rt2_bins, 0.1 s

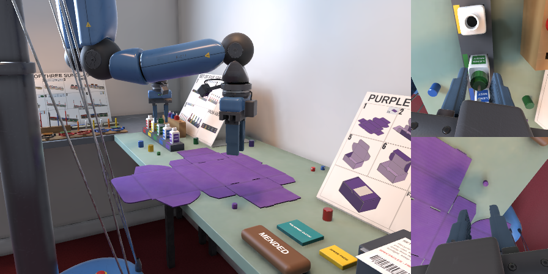R 337 -411 147, 0 0 -100, -77 -64 0, 30. L 402 279 91, 0 0 -100, 96 -30 0, 34. Base. Camera -81 -1070 366, 44 86 -24, 89 -46 -1

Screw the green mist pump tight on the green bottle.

0 128 128 128 128 128 128 174 128 128 128 128 128 174 163 128 128 128
